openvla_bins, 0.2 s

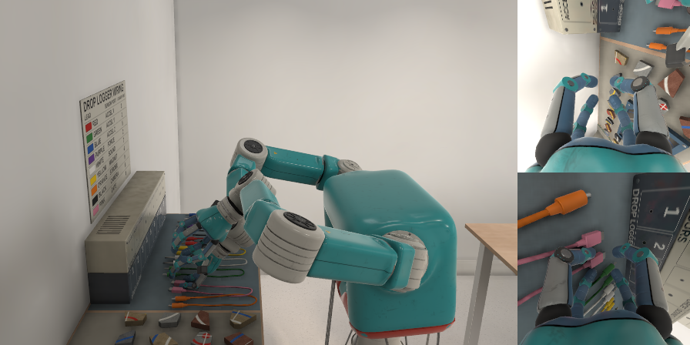R -203 270 1248, -75 60 27, -37 -73 58, 36, tips 0 -24 123, 25 0 123, 0 25 123, -25 0 123. L -172 171 1065, -77 63 10, 36 31 88, 28, tips 0 21 123, 21 0 123, 0 -21 123, -21 0 123. Base. Camera 650, 2 -96 -29

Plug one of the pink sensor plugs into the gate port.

128 128 128 128 128 128 78 128 127 128 128 128 128 128 128 128 127 128 128 128 128 128 128 128 128 58 128 128 128 128 128 128 128 128 128 128 128 128 128 128 128
